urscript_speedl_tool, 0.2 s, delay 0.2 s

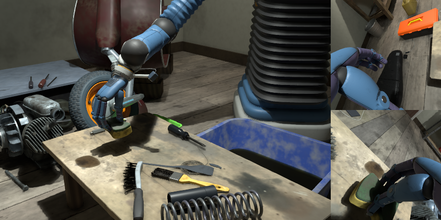R -163 445 982, 0 100 0, -77 1 -64, 40, tips 16 10 144, 23 66 142, 6 64 142, -10 62 138. L 484 117 788, 0 100 0, 10 0 99, 116, tips 15 27 139, 23 -111 142, 6 -111 142, -11 -112 137. Camera 770, 0 38 93, 100 1 0

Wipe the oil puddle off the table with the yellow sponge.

speedl(in_tool([0.021, 0.142, 0.073, 0.00, 0.00, 0.00]), a=5) # right
rq_move(195) # right
set_thumb([-0.001, -0.007, -0.006]) # right
set_index([0.000, 0.000, 0.000]) # right
set_middle([0.000, 0.000, 0.000]) # right
set_ring([0.000, 0.000, 0.000]) # right
speedl(in_tool([-0.001, 0.000, 0.000, 0.00, 0.00, 0.00]), a=5) # left
rq_move(0) # left
set_thumb([0.000, 0.000, 0.000]) # left
set_index([0.000, 0.000, 0.000]) # left
set_middle([0.000, 0.000, 0.000]) # left
set_ring([0.000, 0.000, 0.000]) # left
